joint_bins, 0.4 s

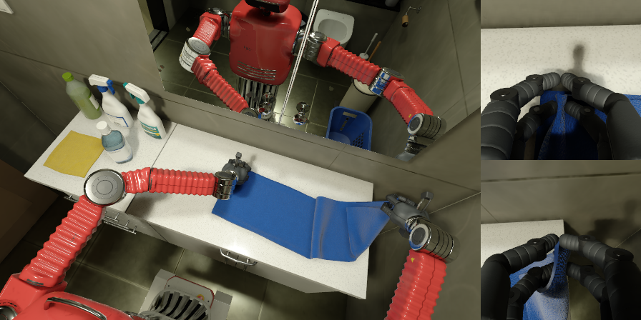R joints 104 68 -73 62 -95 65 -95, 686 -635 184, 72 -3 -70, -4 -100 1, 0, tips 18 -9 144, 18 6 143, -18 10 144, -18 -9 144. L joints 112 -3 -113 70 -116 59 -6, 716 -101 31, 71 -5 -70, -7 -100 0, 0, tips 19 7 147, 18 -8 147, -18 -9 147, -18 12 147. Torso joints 315. Camera 257 -206 922, 48 11 -87, 32 -95 5

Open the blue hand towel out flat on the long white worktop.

125 129 127 129 129 126 128 0 128 128 128 128 128 128 128 128 128 128 128 128 132 130 128 131 132 128 126 0 128 124 128 128 132 128 128 126 128 128 130 129 132
